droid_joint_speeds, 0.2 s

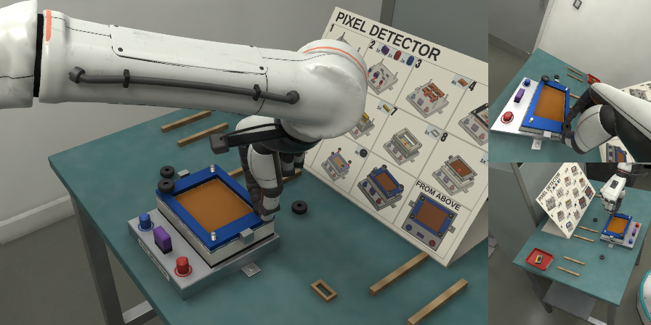R joints 32 10 96 11 92 -127, 542 -146 96, -1 0 -100, 54 84 0, 8, tips 21 45 176, 23 87 178, 9 62 97, -14 58 86, -30 58 78. Torso joints 355. Base. Camera 68 -517 611, 61 52 -59, 64 -77 -2

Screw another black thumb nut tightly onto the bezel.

[-0.01, -0.45, 0.52, 0.40, -0.97, 1.25, 1.00, 0.000, 0.000, 0.000, -0.002, 0.005, 0.003, 0.000, 0.000, -0.012, 0.000, 0.002, -0.014, 0.000, 0.002, -0.007, 0.000, 0.000, 0.000, 0.00]
